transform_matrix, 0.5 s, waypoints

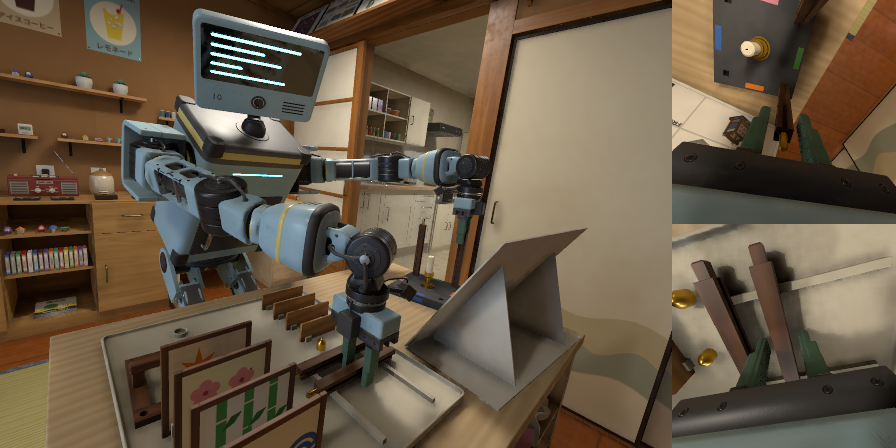R 698 -144 21, -1 0 -100, 99 -12 -1, 36. L 660 379 175, 1 1 -100, -10 100 0, 34. Base. Camera 957 -531 360, -64 74 -19, 74 67 9
right matrix: 0.117 0.993 -0.009 0.698 0.993 -0.117 0.001 -0.144 0.000 -0.009 -1.000 0.021; gripper: 0.036
left matrix: -0.995 -0.095 0.011 0.660 -0.095 0.995 0.006 0.379 -0.012 0.005 -1.000 0.175; gripper: 0.034
base: 0.000 0.000 0.000

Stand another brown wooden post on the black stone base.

right matrix: 0.116 0.993 0.002 0.699 0.993 -0.116 -0.001 -0.144 0.000 0.002 -1.000 0.020; gripper: 0.000
